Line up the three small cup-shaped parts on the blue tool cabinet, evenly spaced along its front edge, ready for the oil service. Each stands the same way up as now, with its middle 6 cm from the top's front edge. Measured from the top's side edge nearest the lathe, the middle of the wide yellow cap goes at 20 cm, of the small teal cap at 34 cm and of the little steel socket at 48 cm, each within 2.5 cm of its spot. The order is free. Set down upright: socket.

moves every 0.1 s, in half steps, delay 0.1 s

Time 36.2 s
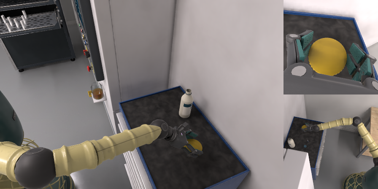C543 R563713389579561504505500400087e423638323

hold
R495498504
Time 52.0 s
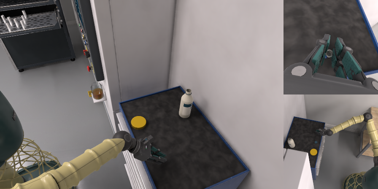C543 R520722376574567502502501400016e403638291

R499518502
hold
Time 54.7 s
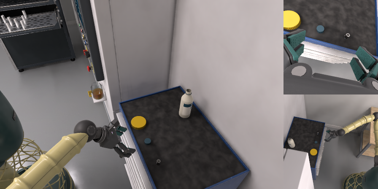C543 R482698383564572526537500407112e380644268

hold
hold
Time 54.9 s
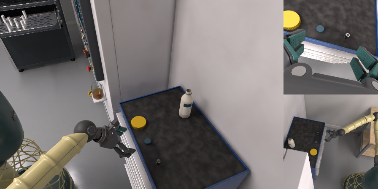C543 R482698383564572526537500407112e380644268

hold
hold
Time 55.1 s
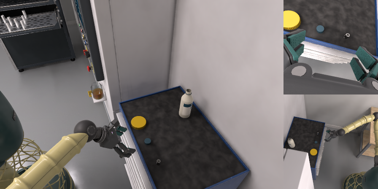C543 R482698383564572526537500407112e380644268

hold
hold
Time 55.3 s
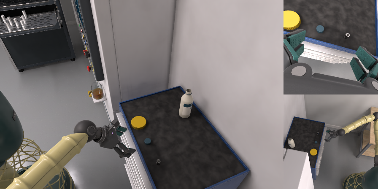C543 R482698383564572526537500407112e380644268

hold
hold
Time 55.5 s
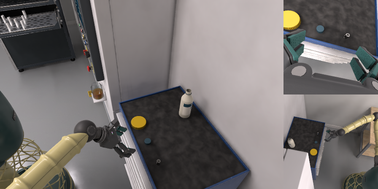C543 R482698383564572526537500407112e380644268

done
